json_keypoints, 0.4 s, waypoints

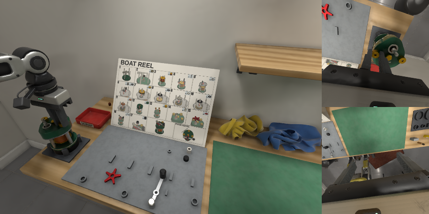R 370 -330 362, 0 0 -100, 0 -100 0, 110. L 437 434 136, 0 0 -100, 5 100 0, 19. Base. Head 13 36. Camera 125 20 483, 79 18 -58, 23 -97 0
{"right": {"points": [369.8, -330.1, 482.3, 369.8, -265.1, 362.3, 369.8, -395.1, 362.3]}, "left": {"points": [437.3, 434.4, 256.2, 438.5, 453.5, 136.2, 436.4, 415.0, 136.3]}, "base": [0.0, 0.0, 0.000], "head": [0.229, 0.621]}

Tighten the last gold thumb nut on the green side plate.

{"right": {"points": [369.9, -330.1, 482.7, 369.9, -265.1, 362.7, 369.9, -395.1, 362.7]}, "left": {"points": [437.3, 434.5, 256.3, 438.0, 461.1, 136.3, 437.0, 407.6, 136.3]}, "base": [-0.1, 0.1, 0.000]}
